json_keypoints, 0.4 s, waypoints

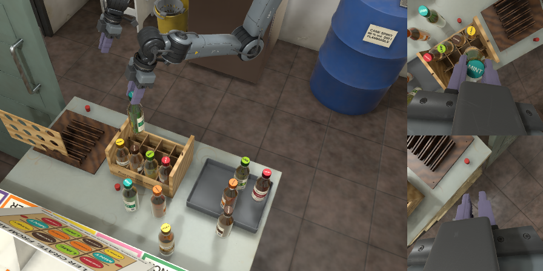R 407 -252 1125, 39 -8 -92, -21 -98 0, 15. L 524 107 1226, 33 -9 -94, -28 -96 0, 29. Base. Camera 968 822 2134, -45 -40 -80, -73 68 6
{"right": {"points": [359.5, -242.6, 1234.6, 410.4, -235.3, 1124.8, 403.2, -269.3, 1124.7]}, "left": {"points": [484.4, 118.1, 1338.5, 517.0, 83.5, 1225.7, 530.5, 130.2, 1225.8]}, "base": [0.0, 0.0, 0.000]}

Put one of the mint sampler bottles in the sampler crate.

{"right": {"points": [359.5, -242.7, 1234.5, 410.4, -235.2, 1124.7, 403.2, -269.2, 1124.6]}, "left": {"points": [505.5, 92.1, 1340.9, 537.4, 60.1, 1228.1, 550.6, 96.1, 1228.1]}, "base": [0.1, 0.1, 0.000]}
